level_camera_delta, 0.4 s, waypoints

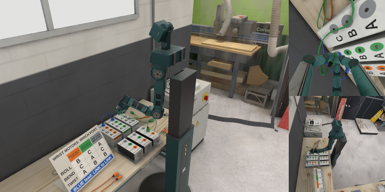R -235 1056 1641, -39 89 25, -23 17 -96, 10, tips 0 -19 150, -1 -1 149, -17 10 150. Base. Camera 1252, -1 48 88, 100 2 0

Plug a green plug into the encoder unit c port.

R478522468504500500490t499521488i496498498m522477481 B500500500
